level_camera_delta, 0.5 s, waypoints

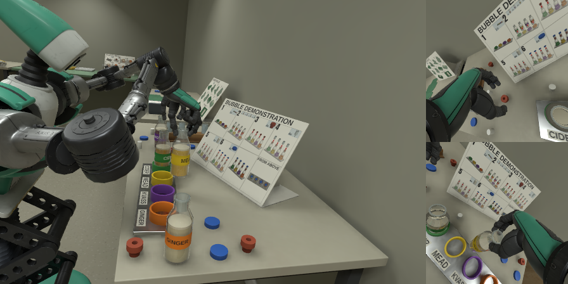R -63 225 790, 1 100 0, 86 -1 50, 25, tips 15 25 124, 24 65 126, 5 66 125, -10 43 56, -22 42 51. L -130 243 1043, 0 100 0, -78 0 -63, 51, tips 15 -14 124, 24 -79 126, 6 -80 125, -10 -41 65, -21 -40 59. Base. Camera 1231, 4 30 95, 99 -12 0

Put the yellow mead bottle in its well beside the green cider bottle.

R441513533500493501485t504537484i496479492m500481492r500500500l500500500 L500500500500500500501t500500500i500499500r500500500l500500500
